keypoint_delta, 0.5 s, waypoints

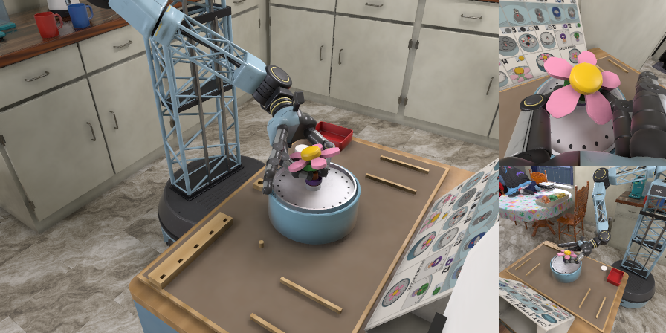R 116 533 730, 29 32 -90, -95 -3 -31, 10, tips 0 -21 174, 30 105 172, 0 13 175, -30 103 172. Camera 666, -2 58 82, 100 4 0

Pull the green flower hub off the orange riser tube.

R501502500489500497509501503t500515495i500503498m500478490r500493503
